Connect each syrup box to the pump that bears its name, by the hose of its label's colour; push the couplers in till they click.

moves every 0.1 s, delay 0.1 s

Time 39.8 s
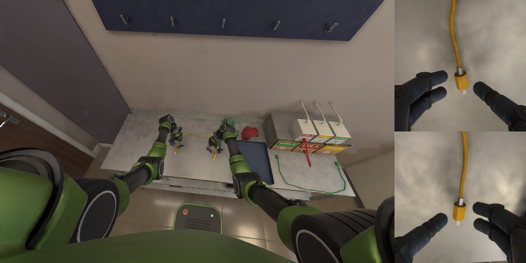C556 R532723354507599484600493503032t500475646i512524647m488524647e552647278 L460723366488599489591506459032t500525645i512476647m488476646e448645295

R500514494 L498513493500497500500
R501520492 L497520491500496500500
R501522493 L497523492
R501521494 L497522494
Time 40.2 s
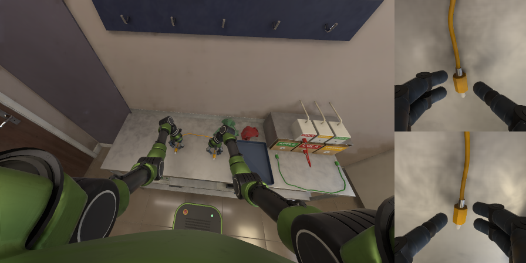C556 R532728352507599485600494504032t500475646i512524647m488524647e553647278 L459728364489599488592506462032t500525645i512476647m488476646e447645295

R501518495 L497519495
R501513497 L498514497
R501509498 L500509498
hold
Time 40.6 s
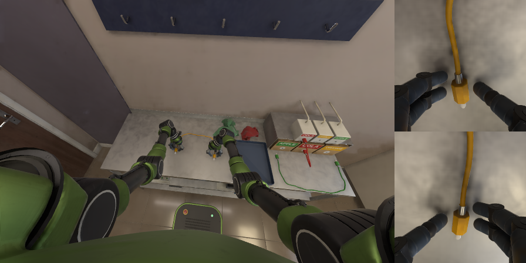C556 R532733351506599485600494504032t500475645i512524647m488524647e553647279 L459733363489599488592506462032t500525645i512476647m488476646e447644296

hold
Lt500501501
Rt500504500i500495500m500496500 Lt500498501i500505500m500504500
R501503498m500495500 Lt500497501
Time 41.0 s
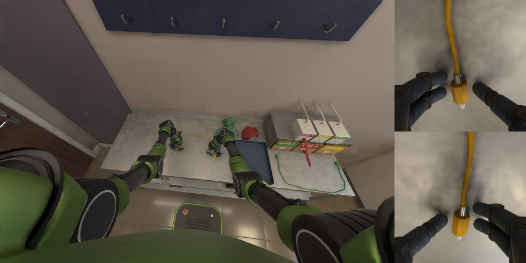C556 R532733352506599486600495504030t500476645i512523647m488523647e553647280 L459733364490599488592505462030t500524645i512477647m488476646e447644298

Rt500504500i500494500m500495500 Li500505500m500505500
Rt500504500i500494500m500495500 Lt500496500i500505500m500505500
Rt500504500i500494500m500495500 Lt500496500i500505500m500505500
Rt500504500i500494500m500495500 Lt500496500i500505500m500505500
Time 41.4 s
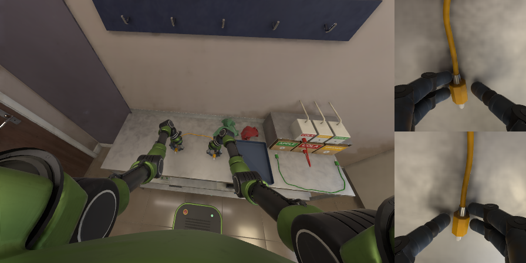C556 R532733352506599486600495504020t500480645i512517647m488517647e552647280 L459733364490599488592505462022t500521645i512483647m488482646e447644298

Rt500504501i500494500m500495500 Lt500496500i500505500m500505500
R500502498500499500500t500501501i500494500m500495500 L499503498t500496500i500505500m500505500
Ri500499500m500499500 Lt500499501i500505500m500505500
Rt500511495i500491496m500491496 L500503498500500500500t500501501i500506500m500499500
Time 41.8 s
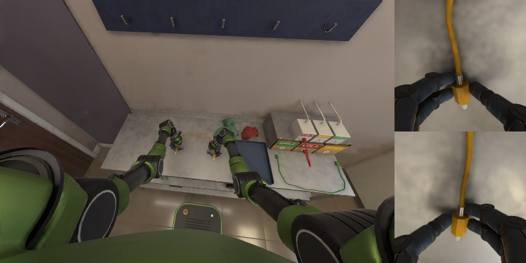C556 R532733352506599486600494504015t500482646i512514647m488515647e553647280 L459733364489599489592506462016t500519645i512486647m488486647e447644298

Rt500522489i500483492m500483492 Lt500494498i500505498m500505498
Rt500529483i500477488m500476488 L500503497t500483492i500513494m500514494
Rt500528485i500477489 Lt500473486i500520490m500522490
Lt500472485i500522489m500523489
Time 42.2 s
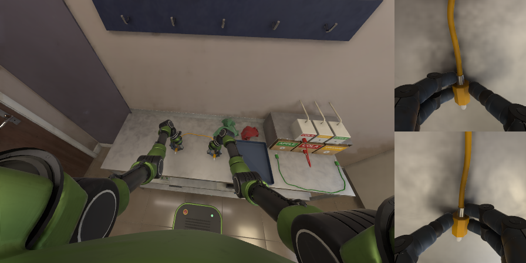C556 R532734352506599486600494504011t500485644i512512646m488514646e553647279 L459733364489599489592506462012t500517644i512488646m488487646e447644297

hold
hold
R499490498 L500490498501500500500
R499477498502500500500 L501477497504500499500
